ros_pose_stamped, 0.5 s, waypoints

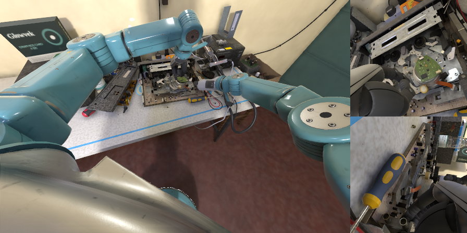R 702 126 49, 71 28 -64, -37 93 0, 11, tips 15 35 124, 21 59 126, 4 64 125. L 591 206 126, -18 -29 -94, -40 -85 34, 0, tips 33 -78 94, 29 -109 121, 5 -40 64. Camera 187 33 484, 50 26 -83, 45 -89 0
right_pose: {position: {x: 0.7017, y: 0.1263, z: 0.0488}, orientation: {x: -0.170, y: 0.890, z: 0.081, w: 0.415}}
right_gripper: {position: 0.0115}
right_thumb: {thumb_x: 0.0148, thumb_y: 0.0349, thumb_z: 0.1239}
right_index: {index_x: 0.0207, index_y: 0.0593, index_z: 0.1256}
right_middle: {middle_x: 0.0041, middle_y: 0.0636, middle_z: 0.1251}
left_pose: {position: {x: 0.5913, y: 0.2064, z: 0.1263}, orientation: {x: 0.960, y: -0.218, z: -0.055, w: 0.165}}
left_gripper: {position: 0.0000}
left_thumb: {thumb_x: 0.0326, thumb_y: -0.0782, thumb_z: 0.0944}
left_index: {index_x: 0.0287, index_y: -0.1094, index_z: 0.1212}
left_middle: {middle_x: 0.0051, middle_y: -0.0402, middle_z: 0.0640}

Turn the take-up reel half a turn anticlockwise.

right_pose: {position: {x: 0.7020, y: 0.1261, z: 0.0490}, orientation: {x: -0.169, y: 0.890, z: 0.080, w: 0.415}}
right_gripper: {position: 0.0000}
right_thumb: {thumb_x: 0.0162, thumb_y: 0.0465, thumb_z: 0.1201}
right_index: {index_x: 0.0202, index_y: 0.0501, index_z: 0.1227}
right_middle: {middle_x: 0.0042, middle_y: 0.0607, middle_z: 0.1241}
left_pose: {position: {x: 0.6285, y: 0.2387, z: 0.1184}, orientation: {x: 0.983, y: 0.002, z: 0.128, w: 0.135}}
left_thumb: {thumb_x: 0.0327, thumb_y: -0.0788, thumb_z: 0.0946}
left_index: {index_x: 0.0287, index_y: -0.1095, index_z: 0.1212}
left_middle: {middle_x: 0.0051, middle_y: -0.0407, middle_z: 0.0638}
